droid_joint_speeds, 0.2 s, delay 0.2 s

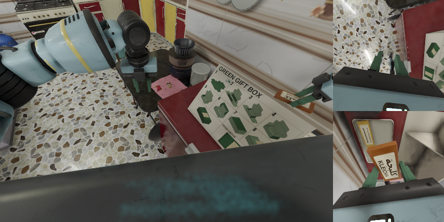R joints 82 96 -75 93 105 -72 138, 370 -588 233, 28 20 -94, -61 79 -1, 58. L joints 101 14 -84 86 87 -96 68, 478 26 273, 7 2 -100, -5 -100 -2, 34. Torso joints 510. Base. Head -8 52. Camera 97 -11 606, 61 -9 -79, -14 -99 0

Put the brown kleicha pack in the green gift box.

[0.49, 0.28, -0.04, 0.37, 0.19, -0.41, -0.24, 0.51, 0.07, 0.01, 0.03, 0.04, 0.01, -0.03, 0.03, 0.69, -0.014, 0.000, 0.000, 0.00, 0.00, 0.00]
